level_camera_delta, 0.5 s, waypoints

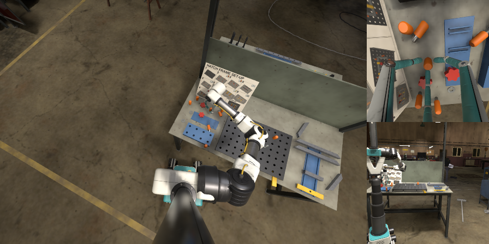R 225 1106 543, 0 100 0, -89 0 -46, 36, tips 0 -24 200, 21 13 199, -21 12 199. Base. Camera 1970, 0 93 36, 100 0 0

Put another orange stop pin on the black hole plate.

R501504500500500500491t500505500i496498500m505498500 B500500500
